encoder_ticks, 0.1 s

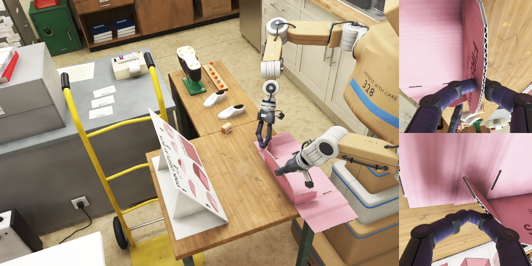R joints 94 45 -112 108 -37 -11 53, 462 -180 41, 36 42 -83, -15 91 39, 0, tips 0 -3 144, 0 7 146. L joints 95 17 -99 82 -51 10 -21, 472 25 90, 11 -51 -86, 99 4 10, 0, tips 0 21 144, 0 8 139. Torso joints 457. Base. Camera 930 716 1026, -17 -73 -67, -94 31 -10
3121,2556,772,3271,1630,1928,2651,0,0,-3,144,0,7,146,3127,2245,916,2980,1468,2165,1812,0,0,21,144,0,8,139,457,0,0,2048

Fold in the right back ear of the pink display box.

3118,2548,773,3362,1614,1852,2714,0,0,21,128,0,-32,119,3120,2240,910,2970,1467,2169,1808,0,0,-3,134,0,31,122,455,0,0,2048
